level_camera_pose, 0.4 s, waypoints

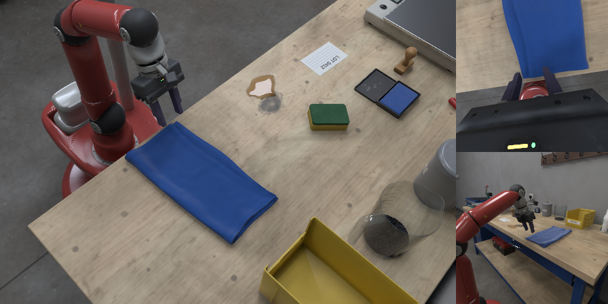R -91 810 642, 24 94 -25, -66 -3 -75, 44. Camera 1778, 5 83 56, 100 -6 0
R477703411524594475434497425044

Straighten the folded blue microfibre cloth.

R474703412523594475434497425044
